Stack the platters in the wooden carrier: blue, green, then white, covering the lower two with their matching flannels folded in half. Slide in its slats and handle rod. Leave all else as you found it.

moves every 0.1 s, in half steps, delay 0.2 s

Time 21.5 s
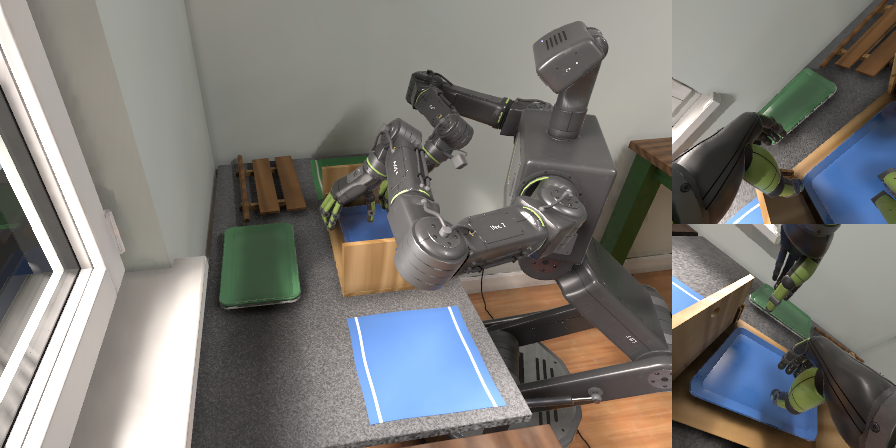C536 R538656486494600495401494489031t515524625i521570625m504571625r488571622l473573610e562612567 L508646458504600500600496499070t515496624i521411626m504411625r487410622l473408608e542612380

R455464476501504498500 L495466401499514502500
R450460467504504499500 L497474401499516504500
R448456460504504499500 L498482404501518504500
R444454448503504497500e496454432 L500490412499518504500
R446458446501504498500e507432427 L503498428499516504500
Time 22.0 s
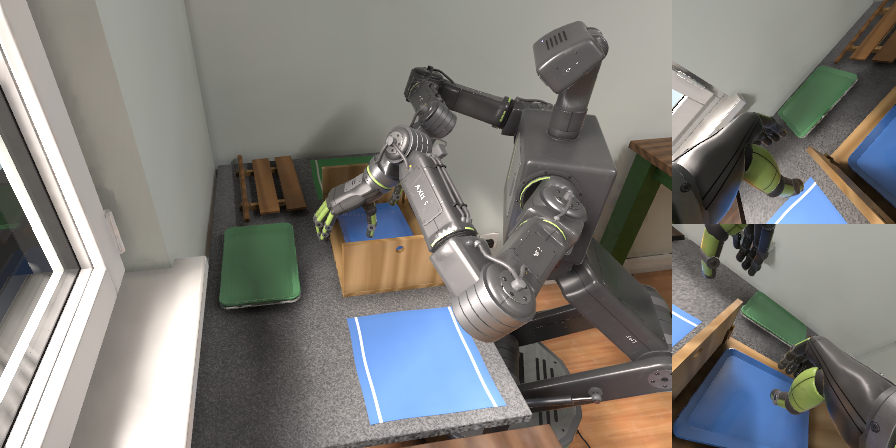C536 R523644477497600498400497493032t515524625i521570625m504571625r488571622l473573610e559606555 L507636428501600501599499483070t515496624i521411626m504411625r487410622l473408608e563619362

R457468455500504500500e512438438 L505504448499512502500
R472478471501502502500e510460457 L506506471500508500500
R486490488e506480477 L503504489
hold
hold
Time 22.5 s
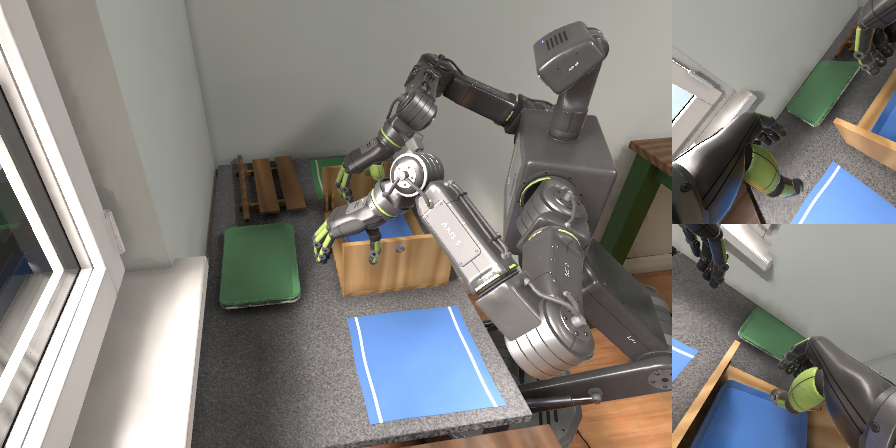C536 R514636466499600500400499495032t515524625i521570625m504571625r488571622l473573610e561593541 L508636415499600501596501473070t515496624i521411626m504411625r487410622l473408608e575623356

hold
hold
hold
L501500504
R501502504
hold
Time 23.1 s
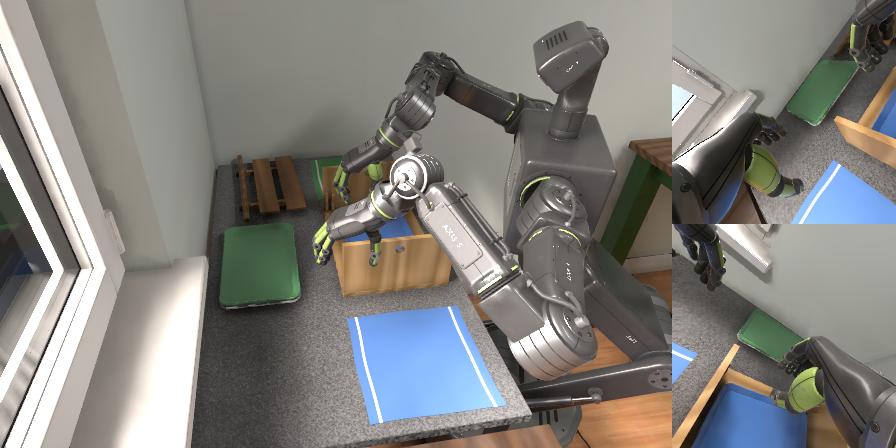C536 R513636466498600500400498495032t515524625i521570625m504571625r488571622l473573610e561593541 L508636415499600500596501473070t515496624i521411626m504411625r487410622l473408608e574623356

L501502502
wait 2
B498501505
B491505518
B481510536
L507500496501500502500 B473514550
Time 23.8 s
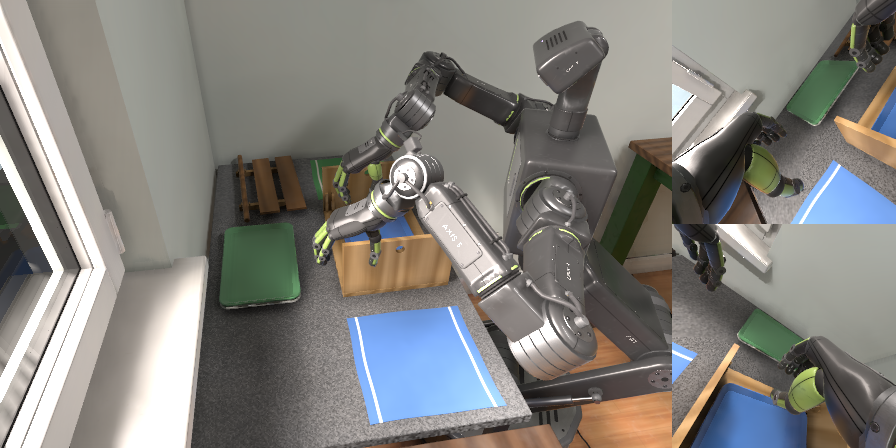C536 R514637463499600499400499493032t515524625i521570625m504571625r488571622l473573610e561593538 L510636412500600500597500476070t515496625i521411626m504411625r487410622l473408608e578623354

B469516559
B470515558
B474513550
B481510537
B490505519
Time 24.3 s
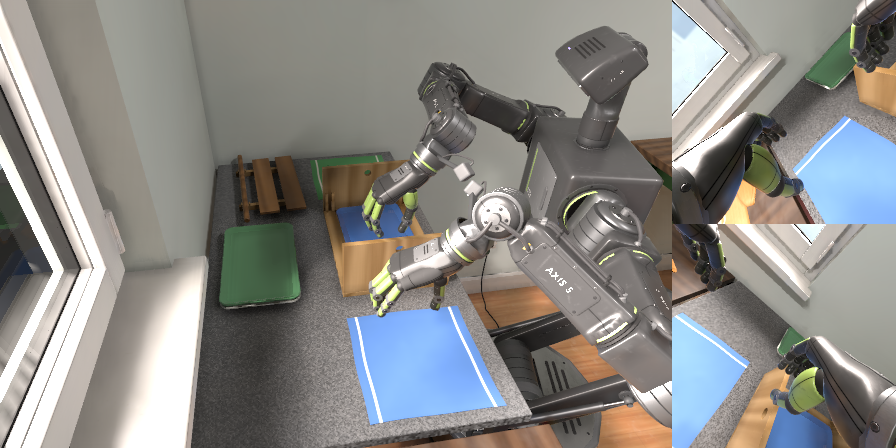C536 R534636429498600500404498473032t515524625i521570625m504571625r488571622l473573610e564593512 L540636378498600500600502496070t515496625i521411626m504411625r487410622l473408608e618623335

hold
hold
hold
hold
hold
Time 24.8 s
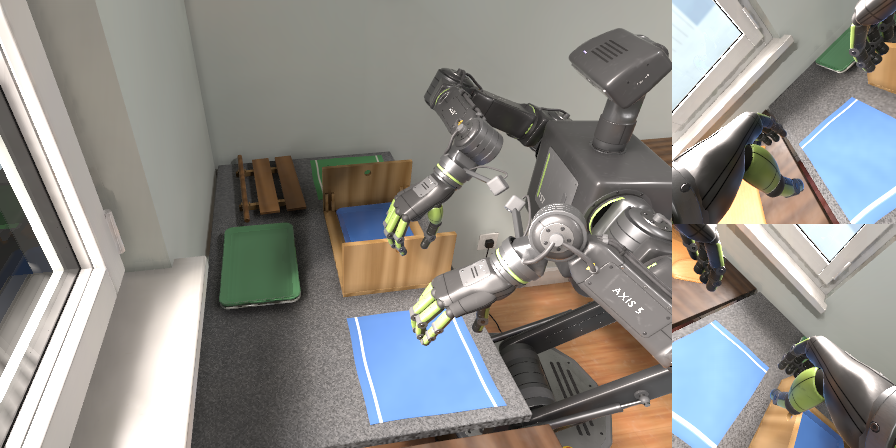C536 R537636424499600499405498470032t515524625i521570625m504571625r488571622l473573610e565593509 L545636374499600500600501499070t515496625i521411626m504411625r487410622l473408608e625623333

hold
hold
R500520506 L500520498
R498540508 L502542496
R498562510 L502562494
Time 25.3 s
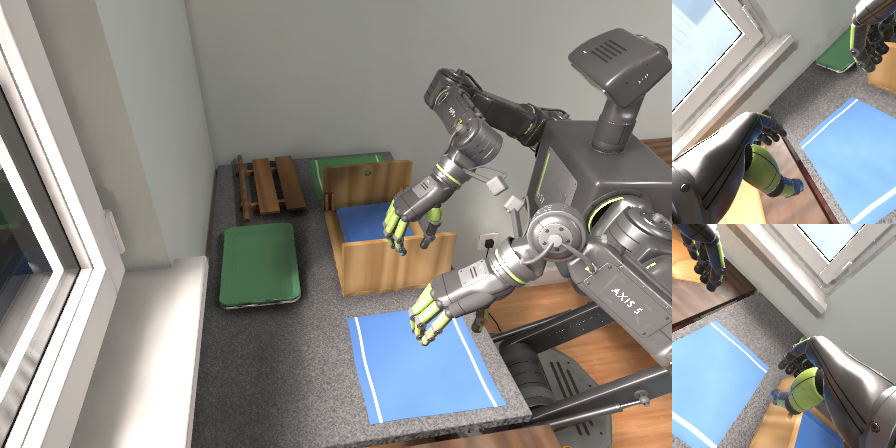C536 R538638424498600499405498470032t515524625i521570625m504571625r488571622l473573610e565594509 L545638373499600500600501499070t515496625i521411626m504411625r487410622l473408608e626623333

R498576510 L500576494
R496586506 L500586498
R498588502 L500590502
R502586498e484564495 L498586506
R502574494e486570493 L498574508
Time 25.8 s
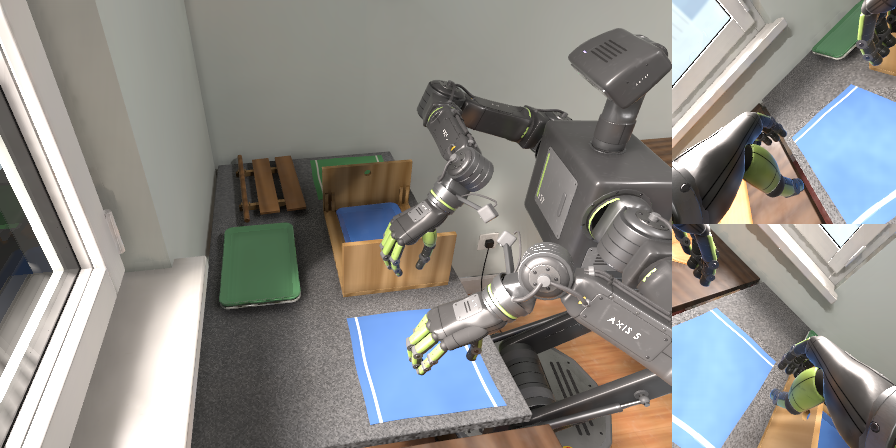C536 R537659426499600500405499470032t515524625i521570625m504571625r488571622l473573610e561605510 L545659372499600500600501499070t515496625i521411626m504411625r487410622l473408608e634626333

R502558494e490566492 L498558508
R500540496500500500500 L500538508
R502520498 L500520506
R502506500
hold
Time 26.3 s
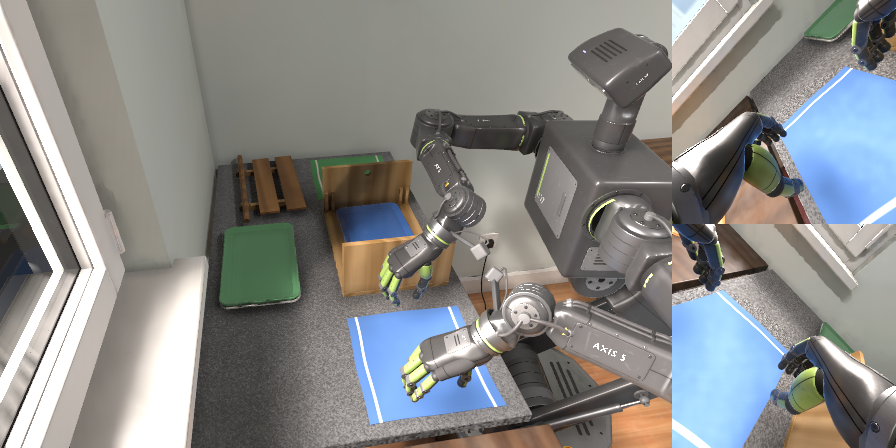C536 R537672424499600500405499470032t515524625i521570625m504571625r488571622l473573610e558618508 L545672373499600500600501499070t515496625i521411626m504411625r487410622l473408608e635626333

hold
R500520502t500488500i500511500m500511500r500512500l500511500e498524500 L500520502t500496500i500501500m500501500r500503500l500504501
R500540504t500484500i500515500m500515500r500513500l500515500e496548504 L498538504t500484500i500507500m500504500
R498546504r500513500e496546502 L498544504t500495500i500502500m500502500r500503500
R500540504e500540500 L498540504t501483498i500510499m500507499e498502500
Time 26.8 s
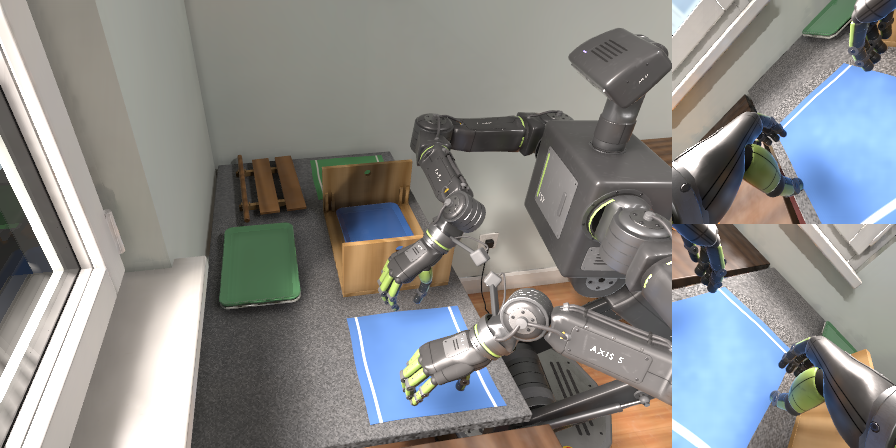C536 R537676424499600500405499470050t515515625i521580625m504580625r488580622l472584610e558623509 L545676373499600500600501499063t515491625i521413626m504412625r487413622l473412609e634626333

R502534502e502540500 L500534502t500506500i500499500m500501501e496506500
R500528502e502536498 L500530502m500500501
R500526502e502528500 L500526502
R502524502e502524500 L500524502
R502516502e502518498
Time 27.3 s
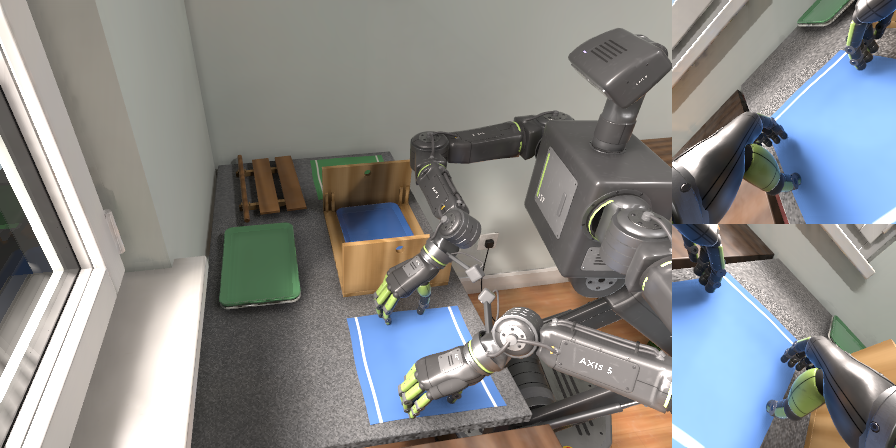C536 R537685424499600500405499470062t514508625i521585625m504585625r487586622l473588610e558633509 L544685374498600500600502499061t515491625i521415626m504415626r487414622l473412609e633626333

Rt501500500 L502516500
L502516498500500500500
Lt501501500m500499500
hold
R500514502t501506500i500494500m500495500r500495500l500498500 Lt501495500i500504500m500505500r500505500l500505500
R500510502 L502510498
R500506502i500495500m500495500r500495500l500498499 L502504498i500504500r500505500l500504500
